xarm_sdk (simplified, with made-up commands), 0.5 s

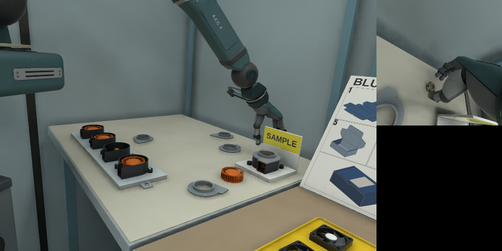R 512 -537 42, 0 0 -100, 63 -78 0, 43, tips 15 18 124, 24 75 126, 6 76 125. Base. Camera -354 -562 286, 92 31 -24, 33 -94 5
arm.set_servo_cartesian([511.6, -536.9, 42.5, 179.9, 0.0, 38.8])
arm.set_gripper_position(378)
arm.move_thumb(14.7, 17.8, 124.4)
arm.move_index(23.8, 75.1, 125.7)
arm.move_middle(6.1, 75.9, 125.2)
base.move(0.0, 0.0, 0.0)

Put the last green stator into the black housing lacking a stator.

arm.set_servo_cartesian([510.9, -540.5, 17.9, 179.8, -0.1, 38.8])
arm.set_gripper_position(379)
arm.move_thumb(14.8, 17.7, 124.4)
arm.move_index(23.7, 75.2, 125.7)
